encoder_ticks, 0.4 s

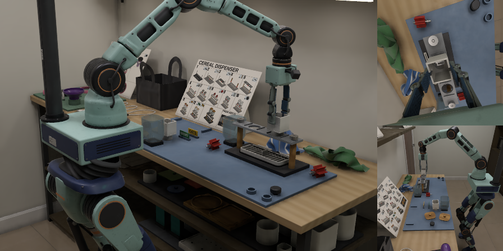R joints 14 44 -19 75 14 63 57, 572 -249 195, 1 0 -100, -100 1 -1, 51. Torso joints 389. Base. Camera -706 -1271 669, 62 73 -30, 76 -64 1
2202,2546,1837,2900,2213,2767,2696,51,389,0,0,2048

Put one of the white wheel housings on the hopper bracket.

2204,2561,1837,2898,2215,2763,2700,40,389,0,0,2048
